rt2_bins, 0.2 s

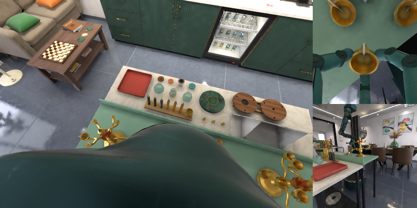R 119 83 852, 0 -2 -100, -97 -24 0, 40, tips 0 -30 152, 23 13 152, -25 14 152. Base. Camera 91 18 1719, 44 13 -89, 28 -96 0

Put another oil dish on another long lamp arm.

0 134 134 139 129 127 105 212 128 128 128 129 128 128 128 128 128 128 128 128
